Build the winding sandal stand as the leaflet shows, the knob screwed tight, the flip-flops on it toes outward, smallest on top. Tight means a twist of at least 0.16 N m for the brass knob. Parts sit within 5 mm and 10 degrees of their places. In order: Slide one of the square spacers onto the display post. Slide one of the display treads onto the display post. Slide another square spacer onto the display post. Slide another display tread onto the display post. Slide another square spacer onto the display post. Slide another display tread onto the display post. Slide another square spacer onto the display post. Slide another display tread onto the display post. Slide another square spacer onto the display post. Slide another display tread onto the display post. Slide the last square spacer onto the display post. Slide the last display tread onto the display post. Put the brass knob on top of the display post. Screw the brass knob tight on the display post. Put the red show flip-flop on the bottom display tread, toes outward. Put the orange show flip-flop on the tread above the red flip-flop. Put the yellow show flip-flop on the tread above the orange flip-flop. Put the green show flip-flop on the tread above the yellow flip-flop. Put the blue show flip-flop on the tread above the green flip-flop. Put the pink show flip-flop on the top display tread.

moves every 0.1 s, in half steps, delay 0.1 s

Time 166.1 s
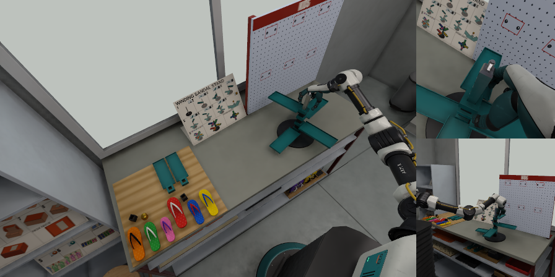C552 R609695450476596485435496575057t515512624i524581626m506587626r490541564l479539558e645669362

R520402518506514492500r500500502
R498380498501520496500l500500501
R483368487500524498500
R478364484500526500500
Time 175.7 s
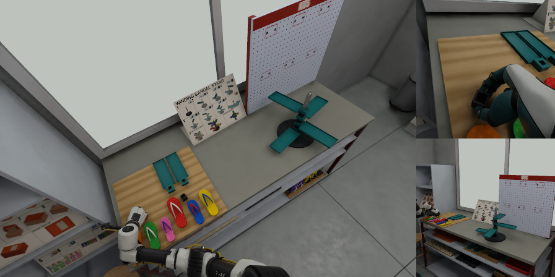C552 R374747324456589509520500598023t516527624i524565625m506565625r490541563l479540557e467711270

Rl500500498
Rr500500497l500500498
R502492498l500500498
R502470498r500501497l500501498
R502444498
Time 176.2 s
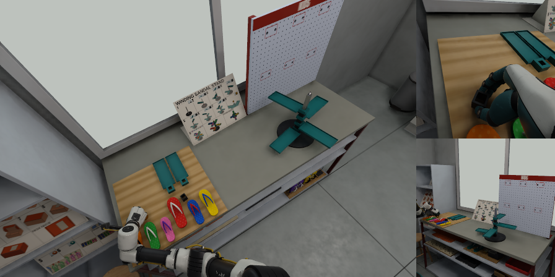C552 R374745324456589509520500598023t516526624i524565625m506564625r490541559l479540554e467711270

R502422500r500501498l500501498
R502414498
R502424498r500501498l500501498
R500444498
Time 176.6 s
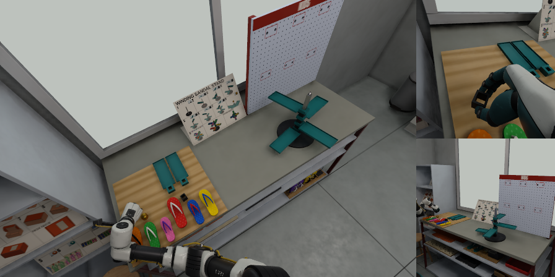C552 R374731324455589509520500598023t516526624i524565625m506564625r490542557l478541552e466709272

R500470498
R502488498
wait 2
B500499498
B499497490
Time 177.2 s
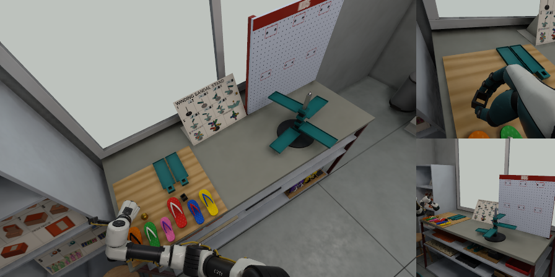C552 R374726324456589509520500598023t516526624i524565625m506564625r490542556l478542551e465708273

B498494480
B497490469
B497486459
B496483451
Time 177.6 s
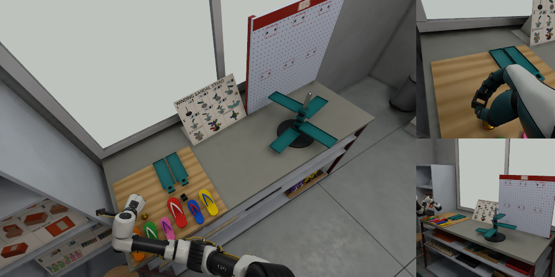C552 R381726334456589512525500597023t516526624i524565625m506564625r490542556l478542551e469708278

B494481443
B493479435
B493478430
B492476425
